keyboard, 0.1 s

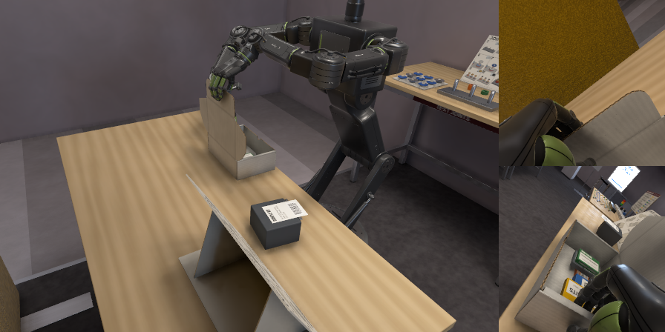R -60 662 1310, 8 98 -17, 42 -18 -89, 21, tips 15 29 125, 21 64 125, 4 65 125, -13 65 121, -28 67 110. L -86 444 1160, -14 99 -7, 86 16 49, 21, tips 15 -29 124, 21 -65 125, 4 -65 126, -12 -66 122, -27 -68 109. Base. Camera 729, 2 53 85, 100 -3 0

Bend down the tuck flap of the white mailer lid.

R> x2 L> z2
